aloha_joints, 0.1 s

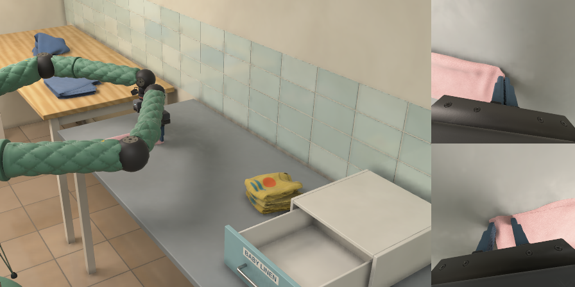R joints 91 35 -89 90 90 -90 -31, 864 -131 16, 0 2 -100, -100 7 0, 34. L joints 95 21 -93 80 97 -87 -35, 885 -24 40, -1 -5 -100, 100 -7 -1, 2. Torso joints 463. Base. Camera -136 -1909 1020, 53 72 -45, 81 -59 1
[1.665, 0.359, -1.628, 1.394, 1.691, -1.519, -0.608, 0.02, 1.583, 0.609, -1.548, 1.570, 1.577, -1.577, -0.544, 0.31, 0.463, 0.000, 0.000, 0.000]

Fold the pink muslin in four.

[1.665, 0.359, -1.628, 1.394, 1.690, -1.519, -0.607, 0.00, 1.579, 0.610, -1.549, 1.569, 1.574, -1.574, -0.544, 0.31, 0.463, 0.000, 0.000, 0.000]
